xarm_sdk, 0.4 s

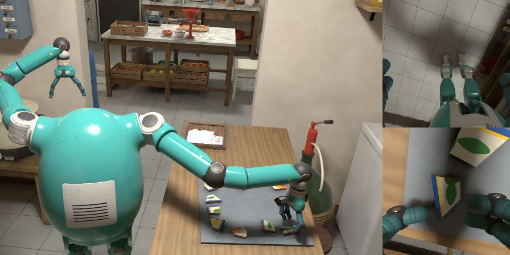R -308 -733 52, 0 0 -100, 99 10 0, 38, tips 0 -28 129, 12 27 130, -12 27 130. L 421 129 314, 0 0 -100, 0 -100 0, 126, tips 0 75 145, 12 -74 147, -12 -74 147. Base. Camera -1266 -129 993, 87 -18 -46, -18 -98 4
right.set_servo_cartesian([-307.9, -732.8, 51.7, -179.8, -0.2, 96.0])
right.set_gripper_position(257)
right.move_thumb(0.0, -28.2, 129.1)
right.move_index(11.5, 27.0, 130.4)
right.move_middle(-11.5, 26.9, 130.3)
left.set_servo_cartesian([420.7, 128.6, 313.9, -179.9, 0.0, 0.0])
left.set_gripper_position(850)
left.move_thumb(0.0, 75.1, 145.4)
left.move_index(11.5, -74.1, 146.5)
left.move_middle(-11.5, -74.1, 146.5)
base.move(0.0, 0.0, 0.0)

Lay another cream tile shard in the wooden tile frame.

right.set_servo_cartesian([-307.9, -732.7, 46.7, -179.8, -0.2, 96.0])
right.set_gripper_position(255)
right.move_thumb(0.0, -27.5, 129.3)
right.move_index(11.5, 27.4, 131.1)
right.move_middle(-11.5, 27.3, 131.0)
left.set_servo_cartesian([420.5, 128.5, 313.9, -179.9, -0.1, 0.0])
